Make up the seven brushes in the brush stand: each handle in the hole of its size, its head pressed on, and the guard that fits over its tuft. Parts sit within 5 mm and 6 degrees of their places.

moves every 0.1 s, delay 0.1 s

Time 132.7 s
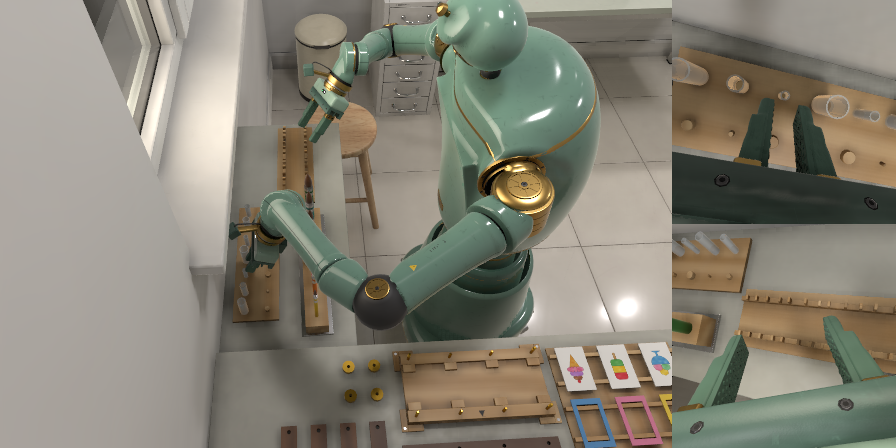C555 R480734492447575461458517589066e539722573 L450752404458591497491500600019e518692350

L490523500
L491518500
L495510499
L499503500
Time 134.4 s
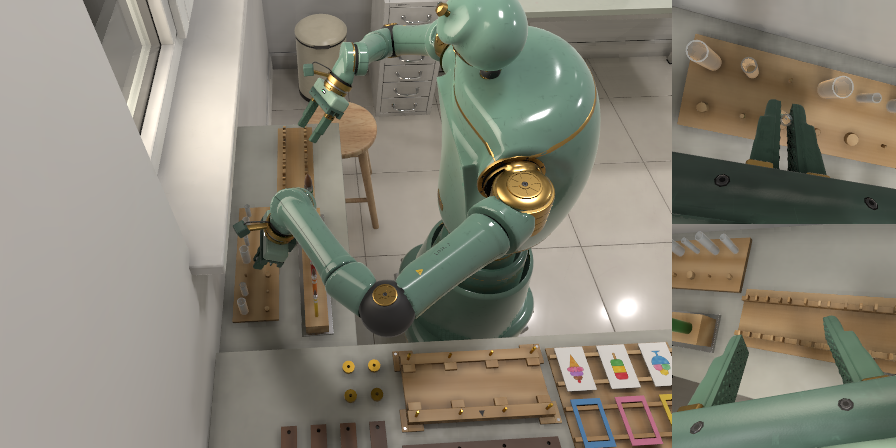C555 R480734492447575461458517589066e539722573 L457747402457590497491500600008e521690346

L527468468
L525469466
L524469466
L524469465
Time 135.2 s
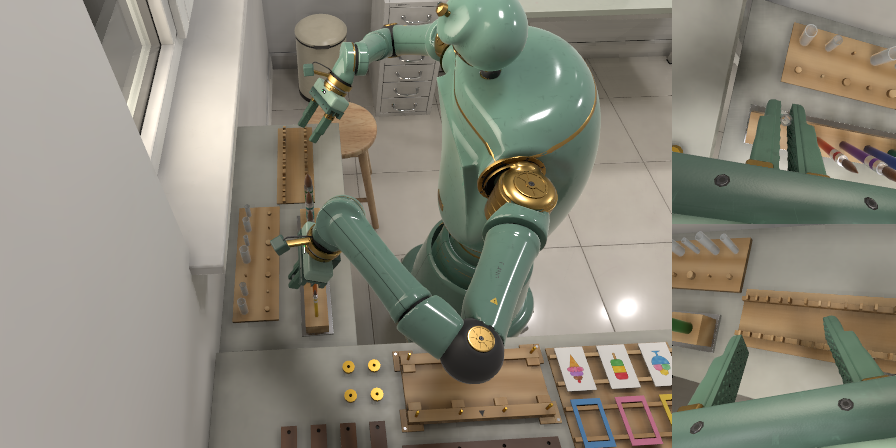C555 R480734492447575461458517589066e539722573 L480722376457590497491499600008e549678323

L523501498
L513502500
hold
hold
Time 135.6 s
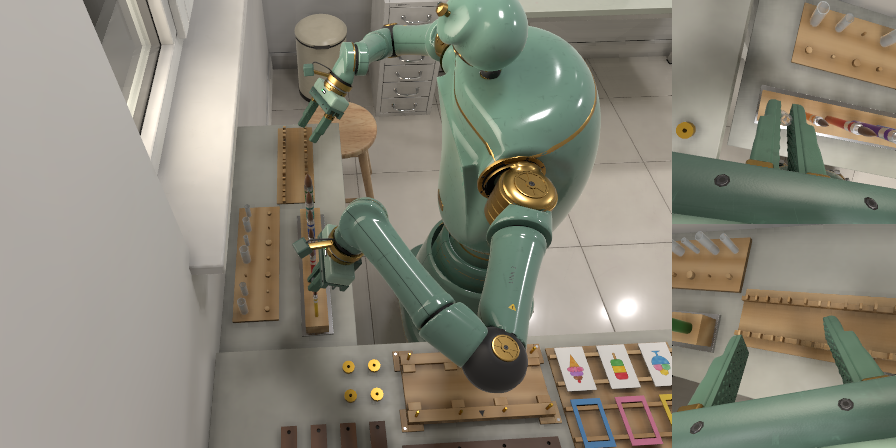C555 R480734492447575461458517589066e539722573 L488723375458591497491500600008e556678320

hold
L501507501
L501514501
L500517501
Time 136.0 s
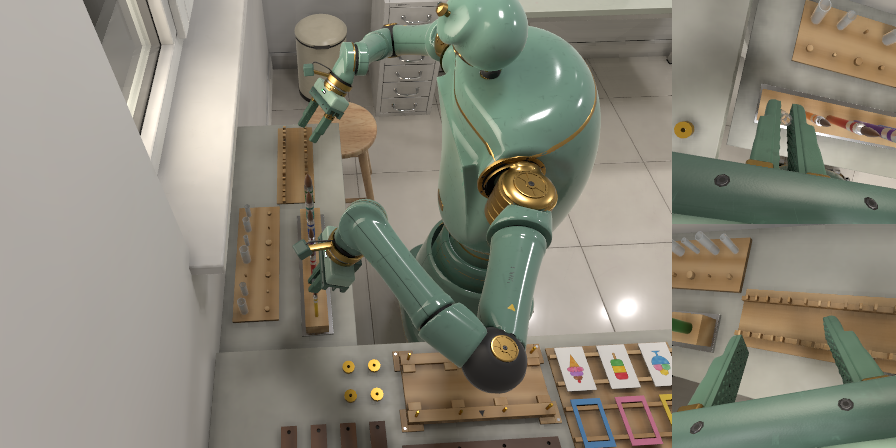C555 R480734492447575461458517589066e539722573 L488725375458591496491500600008e556679320

L500516500
L501513500
L502510500
L501505501
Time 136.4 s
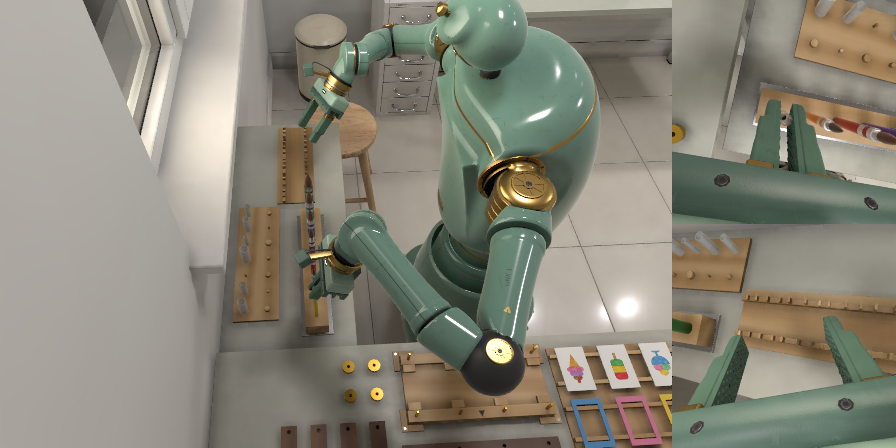C555 R480734492447575461458517589066e539722573 L488731375458591496491500600008e556681320

hold
hold
hold
L501501499500500499515
L501501500500500499513
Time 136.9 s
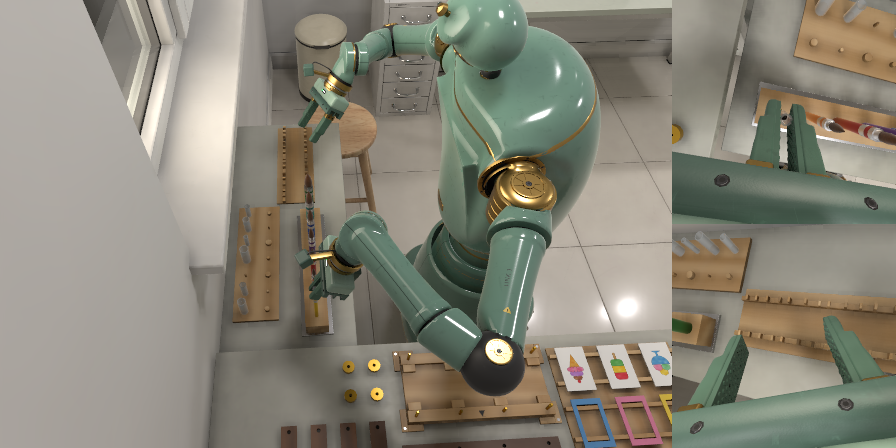C555 R480734492447575461458517589066e539722573 L488732375458591496491500600010e556682320

hold
hold
L493499499e496496501
L480498498
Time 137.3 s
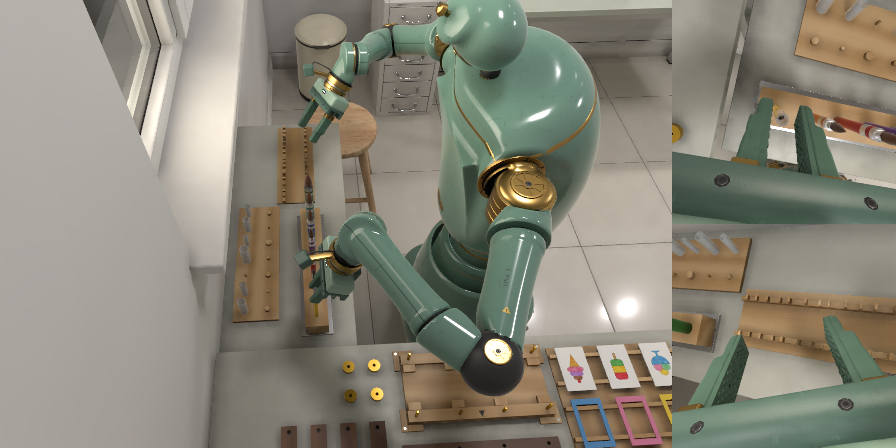C555 R480734492447575461458517589066e539722573 L488732375458591496491500600021e556682320

L467497499
L457497504
L459501515
L470508531
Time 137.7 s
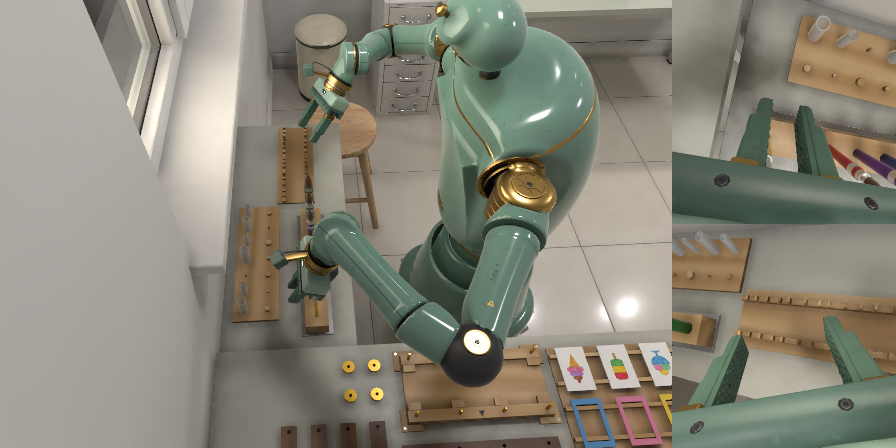C555 R480734492446575461458517589066e539722573 L475732375459591497491500600021e547681324

L480513543
L486515548
L489517549
L489517549
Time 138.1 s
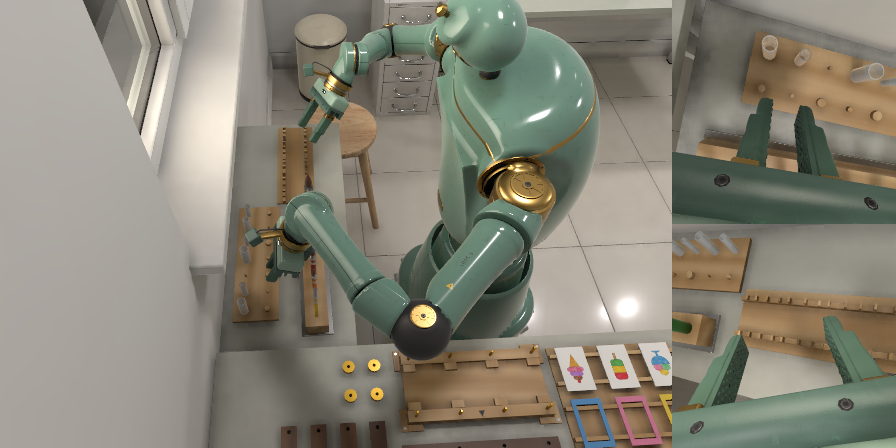C555 R480734492447575461458517589066e539722573 L465737392459591496491500600021e530683335

L488516549e470507536
L488515549
L487516547
L484518544
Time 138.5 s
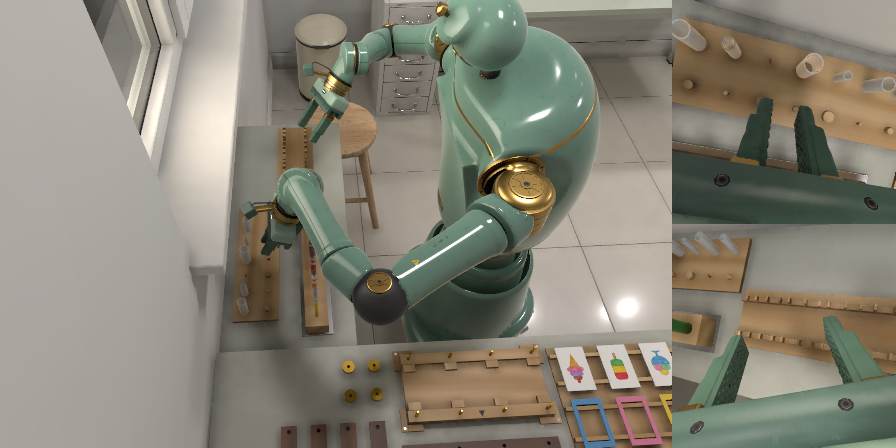C555 R480734492447575461458517589066e539722573 L459744413459591496491500600021e516686351

L481517533
L481515516
L485509504
L493504500
